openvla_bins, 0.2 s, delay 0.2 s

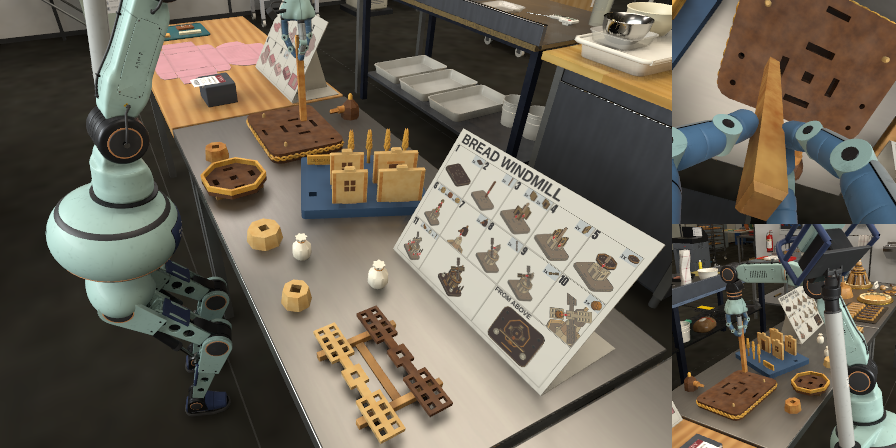R -104 -478 1288, -1 80 60, -30 -57 76, 10, tips 0 -27 146, 5 1 148, -6 2 147. Base. Camera 690, 0 -79 -61

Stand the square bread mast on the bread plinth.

122 131 146 128 122 123 1 128 128 128 128 128 128 128 128 128 128 128 128
